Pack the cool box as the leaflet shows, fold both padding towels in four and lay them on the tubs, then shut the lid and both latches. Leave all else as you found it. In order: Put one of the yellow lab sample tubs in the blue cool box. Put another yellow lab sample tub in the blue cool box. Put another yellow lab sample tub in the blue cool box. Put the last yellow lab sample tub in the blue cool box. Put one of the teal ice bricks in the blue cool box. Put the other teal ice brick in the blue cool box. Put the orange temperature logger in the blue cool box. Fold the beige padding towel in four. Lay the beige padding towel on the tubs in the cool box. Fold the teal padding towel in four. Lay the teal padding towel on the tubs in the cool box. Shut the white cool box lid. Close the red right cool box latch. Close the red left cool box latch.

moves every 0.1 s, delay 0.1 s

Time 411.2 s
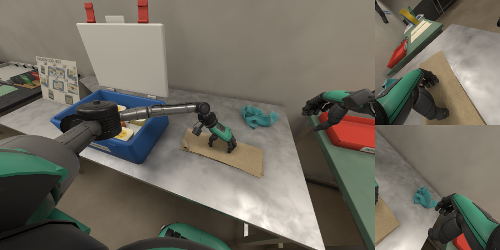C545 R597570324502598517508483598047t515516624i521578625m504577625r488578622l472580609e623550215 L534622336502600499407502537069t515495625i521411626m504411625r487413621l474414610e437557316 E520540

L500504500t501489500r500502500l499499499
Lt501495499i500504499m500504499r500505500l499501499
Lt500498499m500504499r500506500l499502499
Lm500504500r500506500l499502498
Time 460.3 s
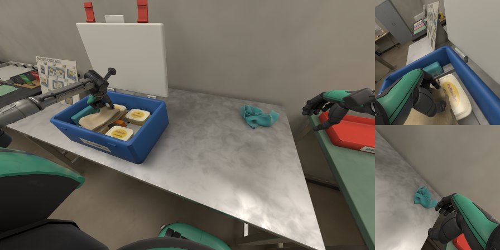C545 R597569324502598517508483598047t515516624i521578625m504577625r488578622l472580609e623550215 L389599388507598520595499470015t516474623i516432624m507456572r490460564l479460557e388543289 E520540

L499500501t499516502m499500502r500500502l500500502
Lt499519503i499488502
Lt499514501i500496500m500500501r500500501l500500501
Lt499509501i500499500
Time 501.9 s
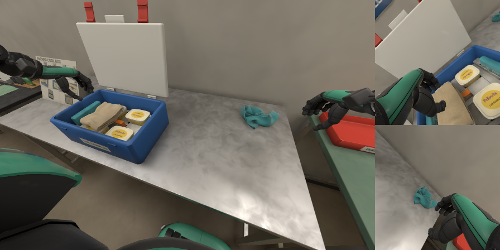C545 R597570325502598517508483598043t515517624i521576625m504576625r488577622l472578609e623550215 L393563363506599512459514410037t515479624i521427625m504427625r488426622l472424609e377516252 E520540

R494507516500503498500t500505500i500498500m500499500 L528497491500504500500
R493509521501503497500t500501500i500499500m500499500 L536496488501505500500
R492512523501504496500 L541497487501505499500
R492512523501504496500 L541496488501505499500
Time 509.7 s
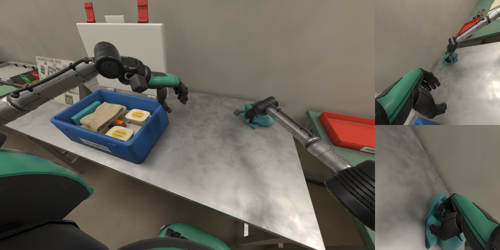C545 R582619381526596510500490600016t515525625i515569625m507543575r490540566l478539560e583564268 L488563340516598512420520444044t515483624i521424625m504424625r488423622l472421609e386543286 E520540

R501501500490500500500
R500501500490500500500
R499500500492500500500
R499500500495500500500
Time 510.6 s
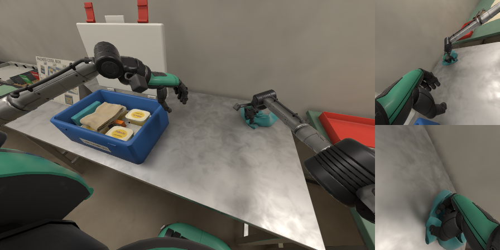C545 R582620380526596493500507600018t515524625i515569625m507543575r490540566l478539560e572557276 L488563340516598512420520444044t515483624i521424625m504424625r488423622l472421609e386543286 E520540

hold
Rt500506500i500495500
R500500500t500505500i500495500
Rt500505500i500495500
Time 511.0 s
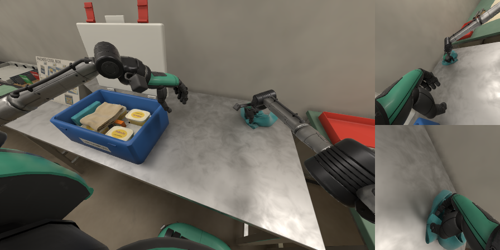C545 R582620380526596493500507600009t515530625i515565625m507543575r490540566l478539560e572557276 L488563340516598512420520444044t515483624i521424625m504424625r488423622l472421609e387543286 E520540

Rt500505500i500495500
Rt500505500i501494500
Rt500505500i501495500
Rt500505500i501494500
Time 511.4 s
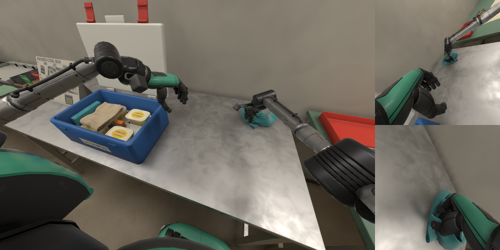C545 R582620380526596493500507600001t515535625i516558626m507543575r490540566l478539560e572557276 L488563340516598512420520444044t515483624i521424625m504424625r488423622l472421609e387543286 E520540

Rt500505500i501494500
Rt500506500i501494500
Rt500507499i501493498
Rt500508499i501492498
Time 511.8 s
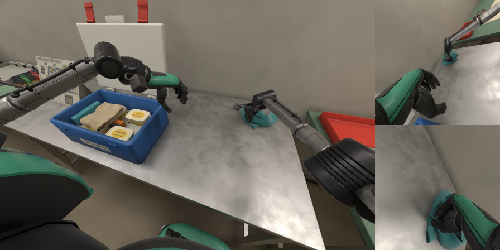C545 R582620380526596493500507600000t515538626i517555626m507543575r490540566l478539560e572557276 L488563340516598512420520444044t515483624i521424625m504424625r488423622l472421609e387543286 E520540

Rt500507498
R500497499501500500500t501515494i502484494m500500497r500500498l501500498
R499493498503500501500t502522490i504476490r500500497
R499488496505500502500t503524490i505475490m500500497l501500497
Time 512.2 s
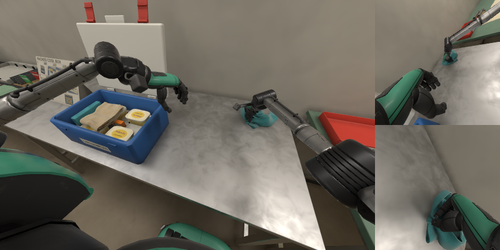C545 R582619380526596494500506600000t515539625i516554626m507543573r490540565l479539559e573557276 L488563340516598512420520444044t515483624i521424625m504424625r488423622l472421609e387543286 E520540

R499483495506500503500t502524490m500500497r500500497
R499481493506500504500m500500497r500500497l501500497
R499480492507500505500m500500497e527504484
R499481491506501505500m500500497r500500497l500500498
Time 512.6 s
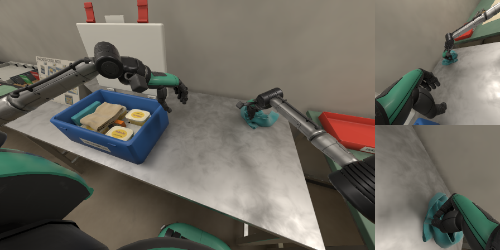C545 R581612378521598503500497600000t515539625i516552626m507544569r490540561l479539556e583561270 L488563340517598512420520444044t515483624i521424625m504424625r488423622l472421609e386543286 E520540

R499481491505501505500m500500497l500500498
R498482491504501505500m500500497r500501497l500500498
R498483491504501505500m500500497l500501498
R498486492504501504500
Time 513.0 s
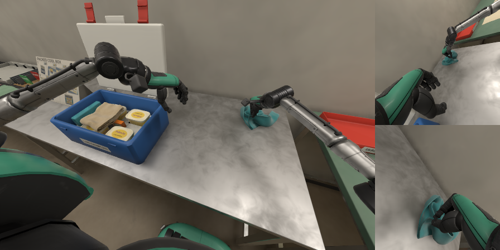C545 R580605375515598510501490599000t515539625i516552626m507544566r490540558l479539553e592562264 L488563340516598512420520444044t515483624i521424625m504424625r488423622l472421609e386543286 E520540

R499489492503501503500m500501498r499501498l500501499
R499494494502500502500l500501499
Rm500501499r500501499
Rr500502499l500501499
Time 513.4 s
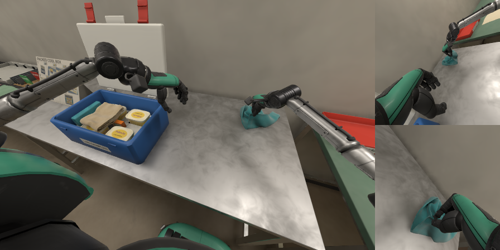C545 R580601372511598514503486599000t515539625i517552626m507545563r490541556l478541552e596564260 L488563340516598512420520444044t515483624i521424625m504424625r488423622l472421609e386543286 E520540

hold
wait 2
R499493498500501501500
R499485497501501502500t503527489i505476489
R498477494502501504500
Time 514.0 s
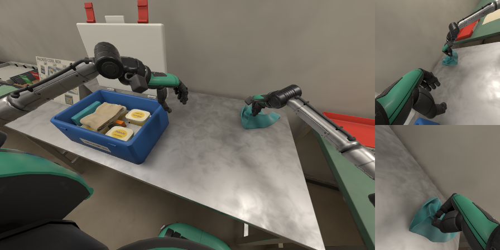C545 R580601372511598514503486599000t515539625i517552626m507545563r490543556l478542551e597563259 L488563340516598512420520444044t515483624i521424625m504424625r488423622l472421609e387543286 E520540

R497473491502500505500
R497471490502501505500
R497471490502501505500
R497472490501501506500
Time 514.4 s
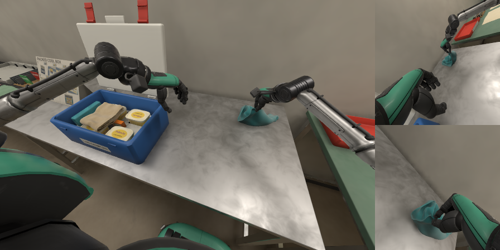C545 R578590369505598517505483598000t515539625i516552626m507545563r490543556l478542551e600562257 L488563340516598512420520444044t515483624i521424625m504424625r488423622l472421609e386543286 E520540

R498472489501500506500e511492493
R499471488502501505500
R499472487502501505500
R497471488502501506500
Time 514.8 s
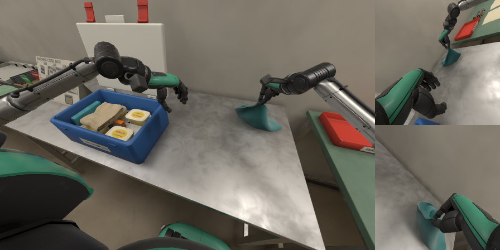C545 R577578364498598519508481598000t515539625i516552626m507545563r490543556l478542551e604559254 L488563340516598512420520444044t515483624i521424625m504424625r488423622l472421609e387543286 E520540

R496472488502500506500
R496472488502500505500
R496473487502500505500
R495472486502500505500
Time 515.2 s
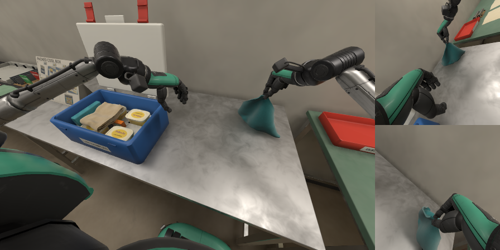C545 R576567360490597523510478597000t515539625i516552626m507545563r490543556l478542551e607558251 L488563340516598512420520444044t515483624i521424625m504424625r488423622l472421609e387543286 E520540

R494472486502500505500
R495472487502500505500
R496473487501500504500
R495474486501500504500
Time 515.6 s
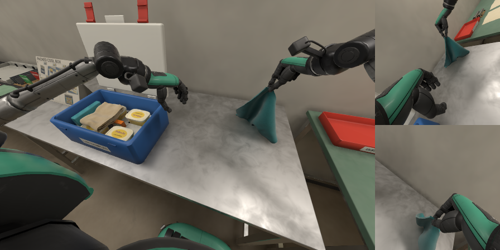C545 R573555354483595526512476596000t515539625i516552626m507545563r490543556l478542551e609556249 L488563340516598512420520444044t515483624i521424625m504424625r488423622l472421609e386543286 E520540

R493475484502500505500
R493476484502500505500e506494494
R493476484502501505500e506493494
R493475483502500505500
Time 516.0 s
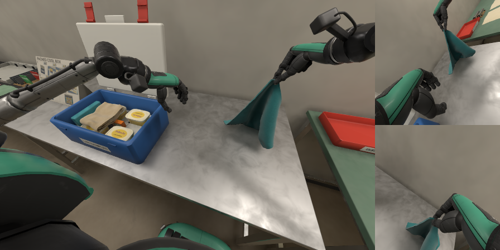C545 R571545348478593528514474596000t515539625i516552626m507545563r490543556l478542551e611553247 L488563340516598512420520444044t515483624i521424625m504424625r488423622l472421609e387543286 E520540

R493475482502500505500
R493476481502500505500
R493477480503500505500
R492478478504500505500
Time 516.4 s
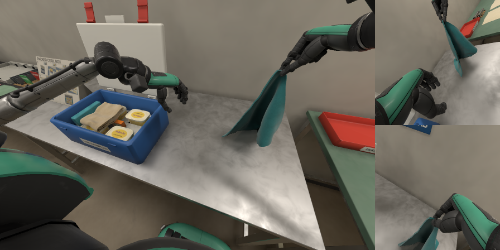C545 R567535341471590531516472595000t515539625i516552626m507545563r490543556l478542551e613551245 L488563340516598512420520444044t515483624i521424625m504424625r488423622l472421609e387543286 E520540

R492479477504499505500
R491480476504499506500
R492482477503499505500
R493486481503500504500
